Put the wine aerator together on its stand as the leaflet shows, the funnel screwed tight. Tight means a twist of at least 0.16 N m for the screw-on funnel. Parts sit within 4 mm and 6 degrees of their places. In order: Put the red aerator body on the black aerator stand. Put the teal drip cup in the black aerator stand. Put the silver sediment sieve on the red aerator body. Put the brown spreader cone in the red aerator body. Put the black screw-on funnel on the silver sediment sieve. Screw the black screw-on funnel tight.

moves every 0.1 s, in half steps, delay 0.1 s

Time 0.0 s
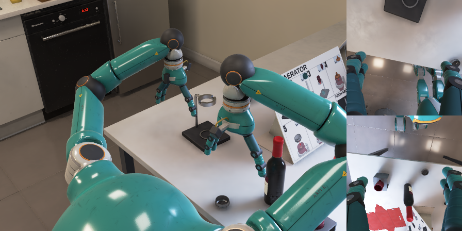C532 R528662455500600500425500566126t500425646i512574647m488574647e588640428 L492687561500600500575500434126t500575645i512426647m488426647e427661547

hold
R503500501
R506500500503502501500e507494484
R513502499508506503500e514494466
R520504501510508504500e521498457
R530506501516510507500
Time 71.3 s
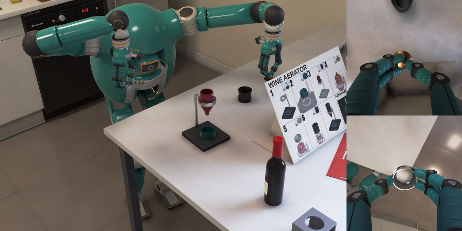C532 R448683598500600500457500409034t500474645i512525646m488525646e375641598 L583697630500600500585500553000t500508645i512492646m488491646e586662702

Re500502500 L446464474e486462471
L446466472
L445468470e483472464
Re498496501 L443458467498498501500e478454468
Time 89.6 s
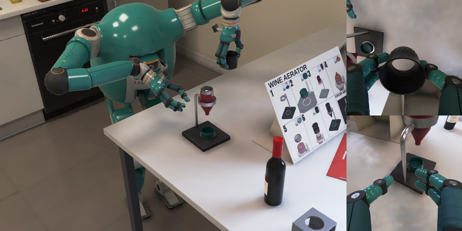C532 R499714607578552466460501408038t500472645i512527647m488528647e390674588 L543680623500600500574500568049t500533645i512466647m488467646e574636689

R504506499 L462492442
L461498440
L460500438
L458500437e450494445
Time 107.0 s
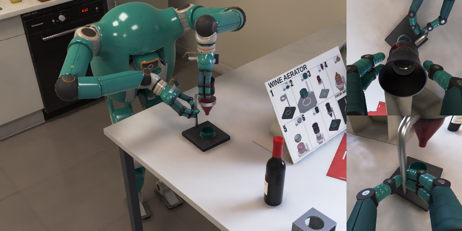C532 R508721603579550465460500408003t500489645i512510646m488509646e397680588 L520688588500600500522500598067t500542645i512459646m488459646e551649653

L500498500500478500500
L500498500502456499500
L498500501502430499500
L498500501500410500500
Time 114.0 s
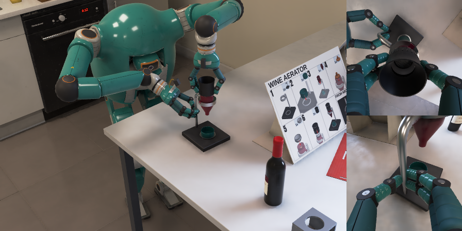C532 R508721603579550465460500408003t500489645i512510646m488509646e397681587 L520688587500600500591500459049t500533645i512466646m488467646e549641655

L500502500500536500500
L503504501500536500500
L502504499500536500500
L500502500500534500500
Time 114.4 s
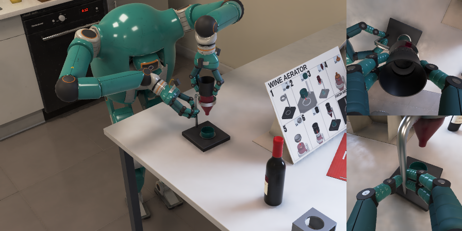C532 R508721603579550465460500408003t500489645i512510646m488509646e397681587 L520688587500600500577500436049t500533645i512466646m488467646e549642655

L500502500499534498500
L502502499499536498500
L502502499500536500500
L502502499500536500500
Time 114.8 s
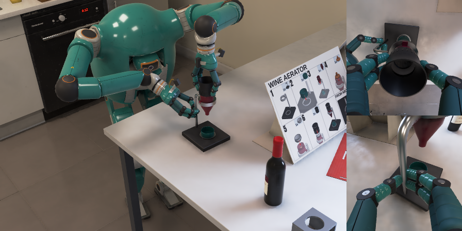C532 R508721603579550465460500408003t500489645i512510646m488509646e397681587 L520688587500600500557499418049t500533645i512466646m488467646e549642655

L502502499500536500500
L502502499500536500500
L502502499500536500500
L502502499499536498500
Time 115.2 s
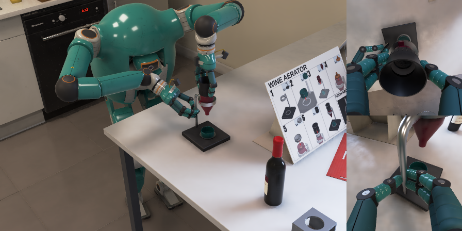C532 R508721603579550465460500408003t500489645i512510646m488509646e397681587 L520688587500600500529500404049t500533645i512466646m488467646e549644654

L502502499499534498500
L500502500500534500500
L500502500500536500500
L502502499500536500500
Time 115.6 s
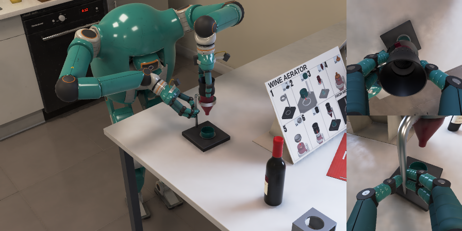C532 R508721603579550465460500408003t500489645i512510646m488509646e397681587 L520688587500600500502500400049t500533645i512466646m488467646e549644654

L500502500500536500500
L500502500500536500500
L502502499500536500500e503498503
Re500498500 L502504499498536501500
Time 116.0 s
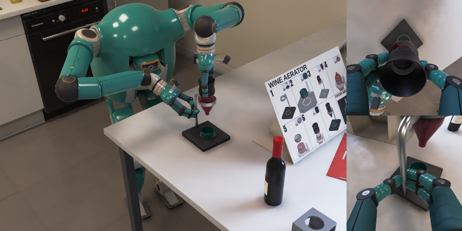C532 R508721603579550465460500408003t500489645i512510646m488509646e397681587 L520688587500600500479500402049t500533645i512466646m488467646e549645654

Rm500492497 L500504500498536501500e503500503
L501506502500534500500
L500496500499520498500
L500498500500506500500
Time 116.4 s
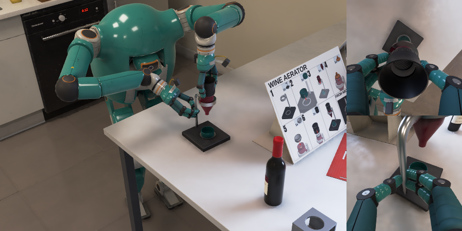C532 R509721603579550465460500408003t500489645i512510646m488509646e398681587 L520689587500600499455499411049t500533645i512466647m488467646e550645654

hold
hold
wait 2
L500496500
hold
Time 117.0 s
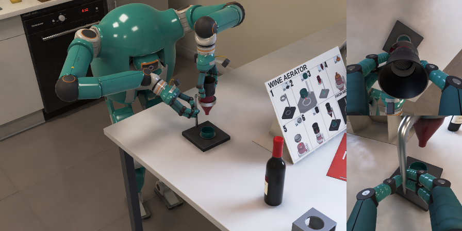C532 R509721603579550465460500408003t500489645i512510646m488509646e397680587 L520689587500600500454500411050t500533645i512466647m488467646e550645654

hold
hold
L500498500500516500500
L500498500500532500500
L498500501500536500500
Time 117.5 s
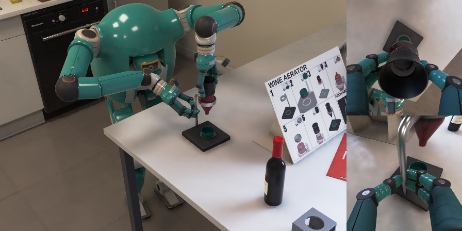C532 R509721603579550465460500408003t500489645i512510646m488509646e397680587 L520689587500600500450500413050t500533645i512466647m488467646e550645654

L498500501499536498500
L500500500499536498500
L500500500500536500500
L500498500500536500500
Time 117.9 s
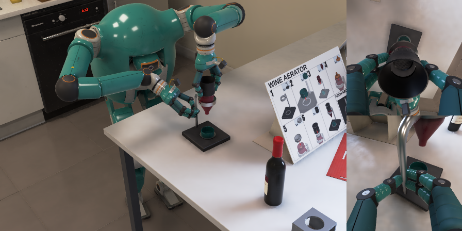C532 R508721603579550465460500408003t500489645i512510646m488509646e397680587 L520689587500600499428500430050t500533645i512466647m488467646e550646654

L500498500500536500500
L500500500500536500500
L500500500500536500500
L500500500500536500500
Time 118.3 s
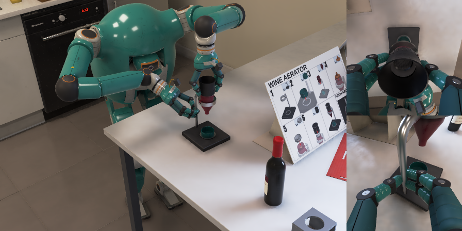C532 R509721603579550465460500408003t500489645i512510646m488509646e397680587 L519689587500600499412500452050t500533645i512466647m488467646e550646654

L500500500500536500500
L500498500500536500500
L500498500500536500500
L500500500500536500500
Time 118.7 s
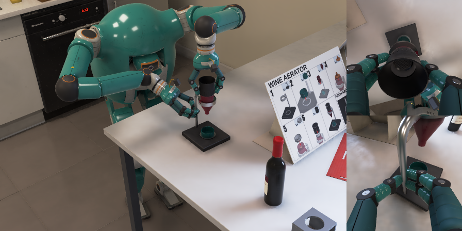C532 R509721603579550465460500408003t500489645i512510646m488509646e397680587 L519689587500600499402500481049t500533645i512466647m488467646e550647654

L498500501500536500500
L498500501500536500500
L500500500500536500500
L500500500500536500500
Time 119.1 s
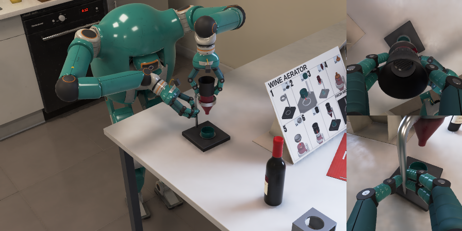C532 R509721603579550465460500408003t500489645i512510646m488509646e397680587 L519689588499600499400500505049t500533645i512466647m488467646e550648654

L500500500499536498500
L501500502499536498500
L501498502500534500500
L500498500500534500500
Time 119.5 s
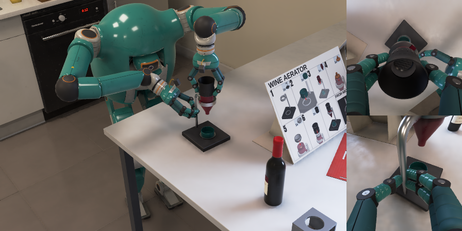C532 R508721603579550465460500408003t500489645i512510646m488509646e397680587 L519689588500600499405500532049t500533645i512466647m488467646e551649654

L500500500500536500500
L500500500500536500500
L500498500500536500500
L500500500500536500500
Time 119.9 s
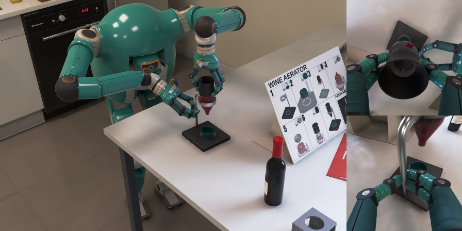C532 R509721603579550465460500408003t500489645i512510646m488509646e397680587 L519689588500600499417500556049t500533645i512466647m488467646e551649653

L500500500500536500500
L500498500500536500500
L500498500500536500500
L500500500500536500500
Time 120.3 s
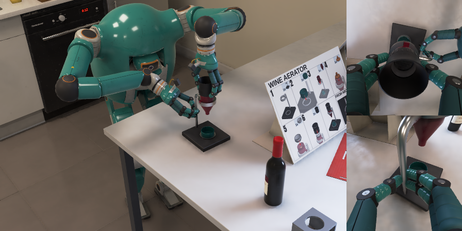C532 R509721603579550465460500408003t500489645i512510646m488509646e397680587 L519689588500600500436500577049t500533645i512466647m488467646e551650653

L500500500500536500500
L500500500500536500500
L501500502500536500500
L501500502500536500500
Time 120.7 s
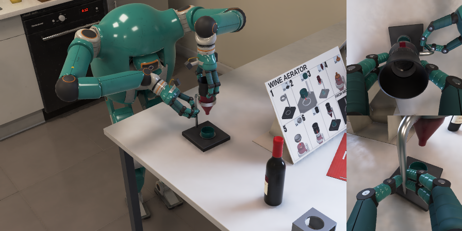C532 R509721603579550465460500408003t500489645i512510646m488509646e397680587 L519689588499600500459500591049t500533645i512466647m488467646e551650653

L500500500500536500500
L500498500500536500500
L500498500500536500500e499494503
L500498500500536500500
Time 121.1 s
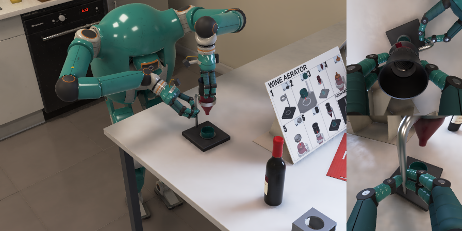C532 R509721603579550465460500408003t500489645i512510646m488509646e397680587 L520689588499600500486500599049t500533645i512466647m488467646e551651653

L500498500500536500500
L500498500500534500500
L500500500500532500500
L500500500500520500500
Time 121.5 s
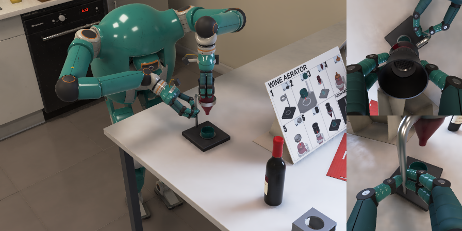C532 R509721603579550465460500408003t500489645i512510646m488509646e398681587 L520689588499600500513500599049t500533645i512466647m488467646e551650653

L500500500500508500500
hold
hold
hold
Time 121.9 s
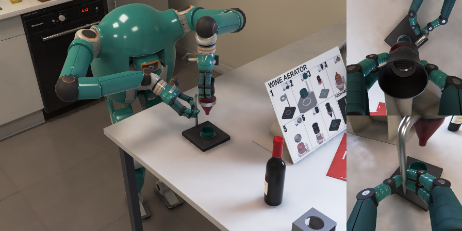C532 R509721603579550465460500408003t500489645i512510646m488509646e398681587 L520689588499600500522500598049t500533645i512466647m488467646e551651653

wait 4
L500500500
L500502500
hold
Ri500489495m500493498
hold
hold
Lt500496500i500504500m500503500
Lt500501500i500501500m500501500
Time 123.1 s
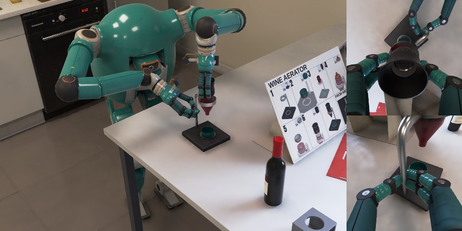C532 R508721603579550465460500408003t500489645i512510646m488509646e398681587 L520689588499600500522500598049t500533645i512466647m488467646e551651653

Lt500501500i500498500m500498500
Lt500502500i500497500m500497500
Lt500503500i500496500m500496500
Lt500507500i500493500m500493500
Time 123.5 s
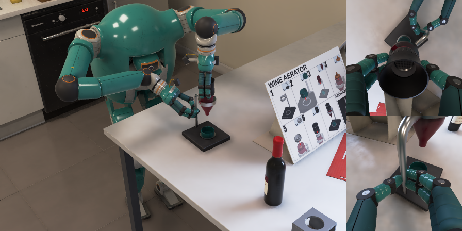C532 R508721603579550465460500408003t500489645i512510646m488509646e398681587 L520689588499600500522500598053t500536645i512465647m488466646e551651653

hold
hold
Lt500502500m500498500
hold
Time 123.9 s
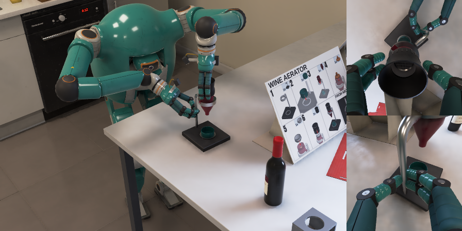C532 R508721603579550465460500408003t500489645i512510646m488509646e398681587 L520689588499600500522500598067t500542645i512458647m488459646e551651653

L501498502m500499500
L501494502
L500492500500488500500
L499494498500468500500
L498498501500442500500
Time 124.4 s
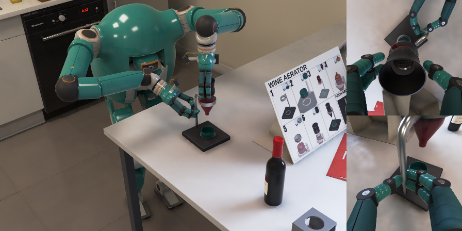C532 R508721603579550465460500408003t500489645i512510646m488509646e398681587 L520688588499600500515500599067t500543645i512458647m488459646e551650653

L498500501500418500500
L499500498500404500500
L499500498500400500500
L497500499500398500500
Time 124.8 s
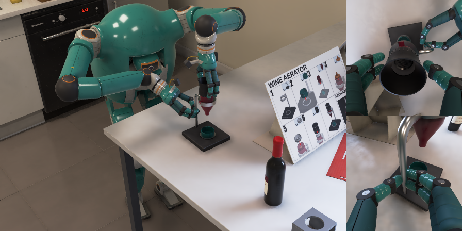C532 R508721603579550465460500408003t500489645i512510646m488509646e398681587 L519688588500600500446500584067t500543645i512458647m488458646e551649653

L500500500500398500500
L500500500500398500500
L499500498501398502500
L499500498501398502500e497488503
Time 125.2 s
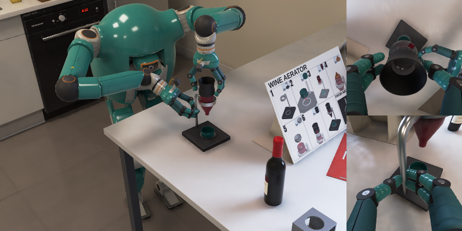C532 R508721603579550465460500408003t500489645i512510646m488509646e398681587 L519688588500600500405500532067t500543645i512458647m488458646e550649653

L500500500500398500500
L500498500500398500500
L499498498500398500500
L502502499502398499500
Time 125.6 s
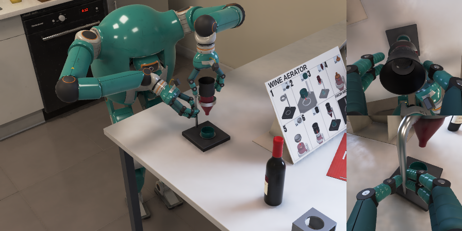C532 R508721603579550465460500408003t500489645i512510646m488509646e398681587 L519688587499600500414499448067t500543645i512458647m488458646e550646654

L502500499500400500500
L502500499500400500500
L502500499501398502500
L500500500501398502500
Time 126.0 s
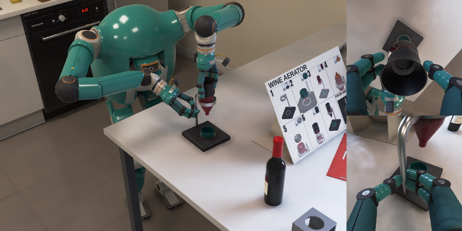C532 R508721603579550465460500408003t500489645i512510646m488509646e398681587 L520688587500600500464500407067t500543645i512458647m488458646e550645654

L502500499500398500500
L502500499500398500500
L500500500500398500500
L501500502502400499500e497484503
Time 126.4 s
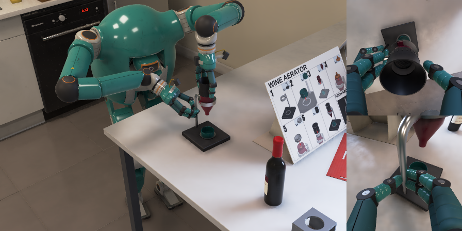C532 R508721603579550465460500408003t500489645i512510646m488509646e398681587 L520688587499600499540500408067t500543645i512458647m488458646e549644655

L501500502500400500500
L500500500500398500500
L501506502503398501500
L500498500500398500500
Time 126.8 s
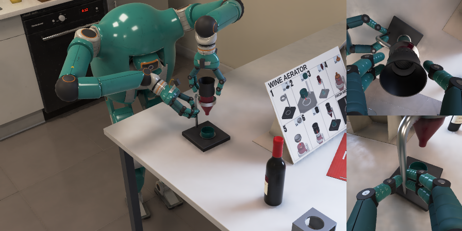C532 R508721603579550465460500408003t500489645i512510646m488509647e397680587 L520688588500600500596500470067t500543645i512458647m488458646e549640656

L501498502500398500500
L501498502500398500500
L500500500500400500500
L500500500500410500500
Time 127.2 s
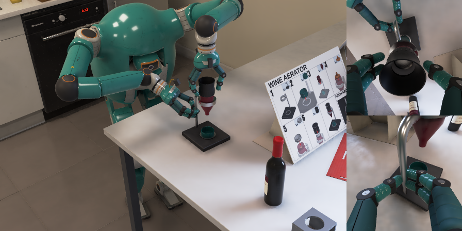C532 R508721603579550465460500408003t500489645i512510646m488509647e397680587 L520688588500600500593500537067t500543645i512458647m488458646e549639656

L498500501500430500500e496486506
L500500500500456500500
hold
L500500500500496500500
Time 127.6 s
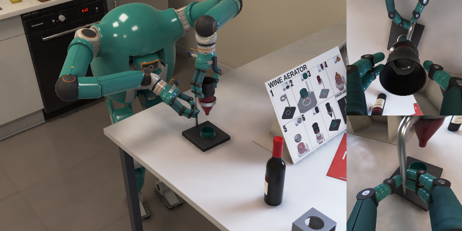C532 R508721603579550465460500408003t500489645i512510646m488509647e397680588 L520688588500600500568500573067t500543645i512458647m488458646e548636657

hold
hold
Lt500495500i500505500m500505500
hold
Lt500495500i500505500m500505500
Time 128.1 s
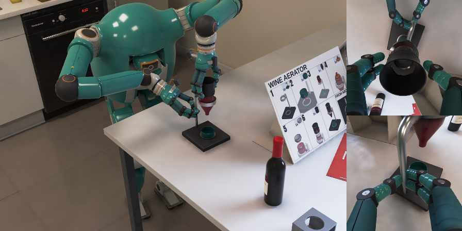C532 R508721603579550465460500408003t500489645i512510646m488509647e397680588 L520688588500600500568500574066t500542645i512459647m488459646e548636657

Lt500495500i500505500m500505500
Lt500495500i500505500m500505500
Lt500495500i500505500m500505500
Lt500495500i500501500m500505500
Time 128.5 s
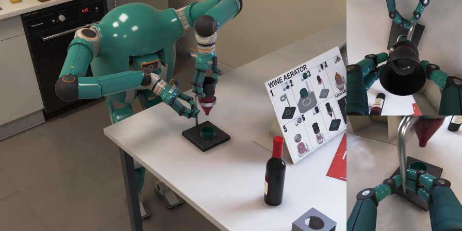C532 R508721603579550465460500408003t500489645i512510646m488509647e397680588 L520688588500600500568500574052t500535645i512465647m488466646e548636657

Lt500498500i500502500m500502500
Lt500494499i500505499m500504499
Lt500490498i500509498m500507499
hold
L500502500t500490498i500509499m500509499
hold
L500502500
Lm500508499
L500504500
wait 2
L502502499500516500500
L502504499500530500500
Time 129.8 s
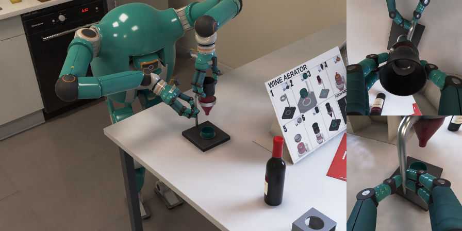C532 R508721603579550465460500408003t500489645i512510646m488509647e397680588 L520688588500600500568500574049t500533645i512467647m488467647e548636657

L502504499500536500500
L500504500500538500500
L500504500500538500500
L502504499500538500500
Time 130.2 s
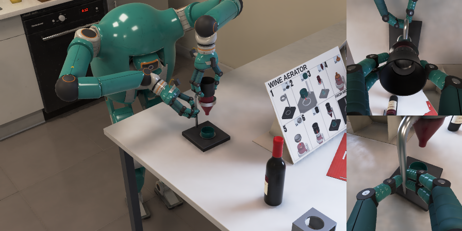C532 R508721603579550465460500408003t500489645i512510646m488509647e397680588 L520688588500600500584500554049t500533645i512467647m488467647e548637657

L502504499500538500500
L502504499502536499500
L500504500502536499500
L500504500500538500500
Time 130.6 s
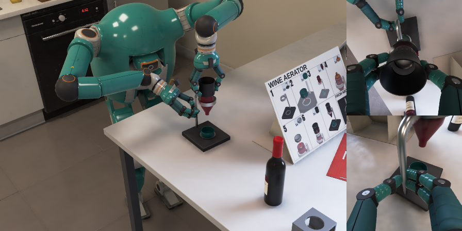C532 R508721603579550465460500408003t500489645i512510646m488509647e397680588 L520688588500600500596500530049t500533645i512466647m488467647e548638656

L502504499500538500500
L502504499500538500500
L500504500500538500500
L500504500500538500500
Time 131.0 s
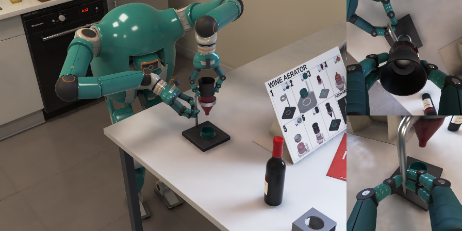C532 R508721603579550465460500408003t500489645i512510646m488509647e397680588 L520688588500600500600500502049t500533645i512467647m488467647e549639656

L502504499502538499500
L502504499502538499500
L500504500500538500500
L500504500500538500500
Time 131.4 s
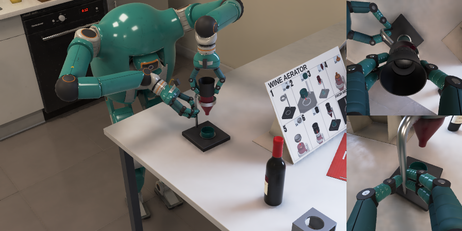C532 R508721603579550465460500408003t500489645i512510646m488509647e397680588 L520688587500600500597500474049t500533645i512466647m488467647e549640656

L500504500500536500500
L500504500500536500500
L502504499500538500500
L500504500500538500500
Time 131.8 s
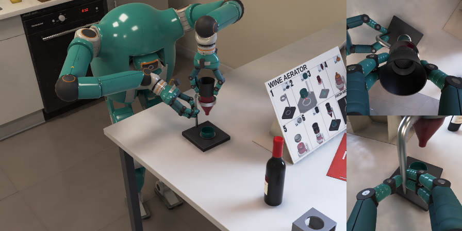C532 R508721603579550465460500408003t500489645i512510646m488509647e397680588 L520688587500600500586500449049t500533645i512467647m488467647e549641655

L500504500500538500500
L502504499499538498500
L502504499501538497500
L500502500502538499500
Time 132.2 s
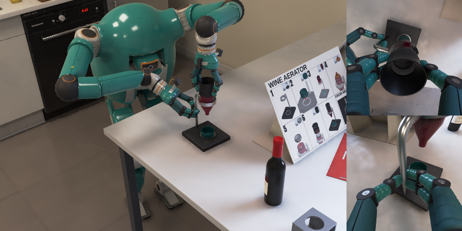C532 R508721603579550465460500408003t500489645i512510646m488509647e397680588 L520688587500600499568499427049t500533645i512466647m488467647e549642655

L500502500500538500500
L502504499500538500500
L502504499500536500500
L502504499500536500500
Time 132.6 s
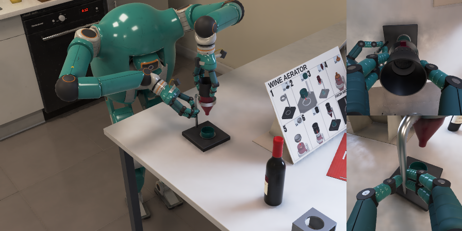C532 R508721603579550465460500408003t500489645i512510646m488509647e397680588 L520688587500600500542500409049t500533645i512466647m488467647e549643655

L502504499500538500500
L502504499500538500500
L502504499500538500500
L502504499499536498500
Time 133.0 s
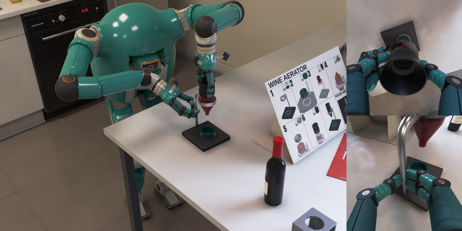C532 R508721603579550465460500408003t500489645i512510646m488509647e397680588 L520688587500600500519500402049t500533645i512466647m488467647e549644654

L502504499499536498500
L502504499500538500500
L502504499500538500500
L501504497500538500500
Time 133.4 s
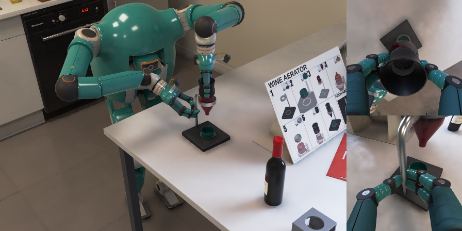C532 R508721603579550465460500408003t500489645i512510646m488509647e397680588 L520689587500600500491500400049t500533645i512466647m488467647e550645654

L500504500500538500500e500498500
L500504500500536500500
L502504499500536500500
L502504499500538500500
